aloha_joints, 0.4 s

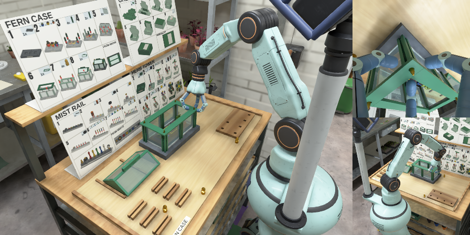R joints 22 30 99 17 57 -137, 464 -126 136, -5 26 -96, -23 94 27, 46, tips 0 -31 133, 26 16 132, -27 15 133. Torso joints 321. Base. Camera -25 793 810, 44 -69 -57, -84 -54 0
[0.386, 0.515, 1.730, 0.305, 1.001, -2.384, 0.32, 0.000, -0.031, 0.133, 0.026, 0.016, 0.132, -0.027, 0.015, 0.133, 0.321, 0.000, 0.000, 0.000]

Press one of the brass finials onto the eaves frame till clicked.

[0.390, 0.483, 1.710, 0.295, 1.052, -2.369, 0.32, 0.000, -0.031, 0.133, 0.027, 0.017, 0.133, -0.027, 0.015, 0.132, 0.321, 0.000, 0.000, 0.000]
